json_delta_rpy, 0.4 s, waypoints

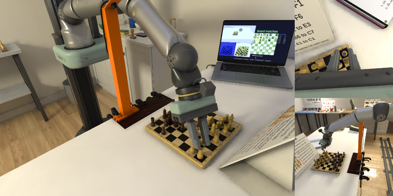R 849 -37 810, 45 -15 -88, -31 -95 0, 20. Camera 1032 -346 1169, -67 52 -53, 65 76 -7

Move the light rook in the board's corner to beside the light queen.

{"arm": {"position": {"x": 0.3, "y": -0.3, "z": -19.9}}}
